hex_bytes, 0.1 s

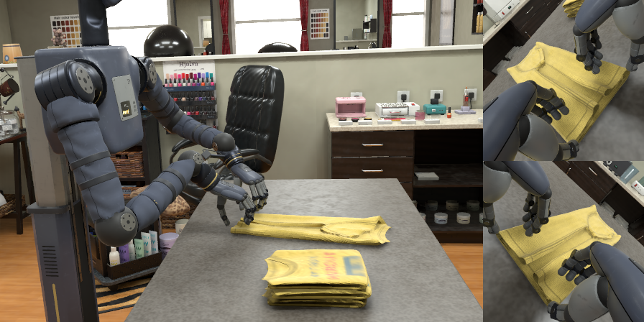R -35 502 1416, 8 99 9, 99 -10 14, 39, tips 15 20 125, 21 74 125, 4 74 125, -12 75 122, -27 76 109. L -1 504 1534, 2 99 -13, -74 10 66, 39, tips 15 -20 124, 21 -74 125, 4 -74 125, -13 -75 122, -27 -76 110. Base. Camera 543, -1 23 97, 100 4 0

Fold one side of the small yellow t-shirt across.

8047F982380080080097080080080080080080080080080080080080080080080080180182E8078187F4993800800800800800800800800800800800800800800800800800800
